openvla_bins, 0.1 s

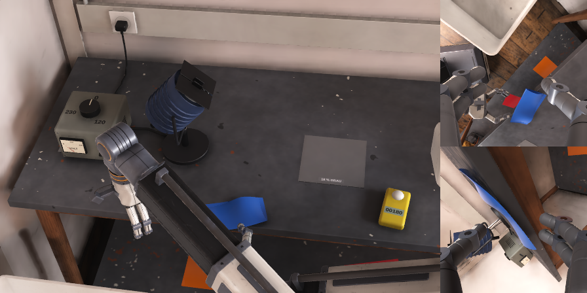R 34 245 1743, -16 -40 90, -44 85 29, 67, tips 0 -44 145, 12 40 147, -12 40 147. L -192 160 1531, 5 68 73, -44 -64 63, 70, tips 0 45 145, 12 -43 147, -12 -43 147. Camera 1453, -6 -69 -73

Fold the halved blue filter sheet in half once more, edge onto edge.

128 128 128 128 128 128 131 128 126 128 128 130 128 128 130 128 128 128 128 128 128 128 142 128 128 128 128 128 128 128 128 128
